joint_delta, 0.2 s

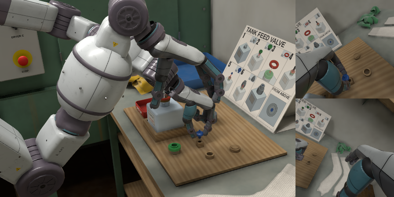R joints 38 -23 -10 128 -27 -111 -7, 601 -33 324, 1 0 -100, 100 0 1, 119, tips 21 -13 152, 30 130 154, 6 130 155. L joints 73 50 -82 103 29 -63 76, 713 227 67, -1 -1 -100, -99 -16 1, 9, tips 21 -37 153, 24 -76 154, 8 -55 79. Torso joints 521. Base. Camera 388 -864 732, 13 89 -43, 98 -18 -7

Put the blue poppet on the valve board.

L498499500498498503501491t501492498i501509497m500500500 B500500500
